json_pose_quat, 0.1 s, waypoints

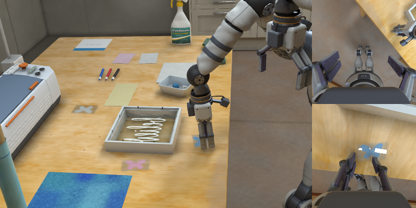R 395 -240 25, -8 5 -100, -59 -81 1, 46. L 344 -1 308, 0 0 -100, 0 -100 0, 120. Camera 1111 598 773, -47 -74 -48, -82 57 -8
{"right": {"position": [0.395, -0.240, 0.025], "rotation": [0.012, -0.950, 0.308, 0.047], "gripper": 0.046}, "left": {"position": [0.344, -0.001, 0.308], "rotation": [0.001, 1.000, 0.000, 0.001], "gripper": 0.120}}

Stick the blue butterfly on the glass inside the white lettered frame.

{"right": {"position": [0.398, -0.242, 0.022], "rotation": [0.064, -0.935, 0.326, 0.125]}, "left": {"position": [0.343, -0.001, 0.308]}}
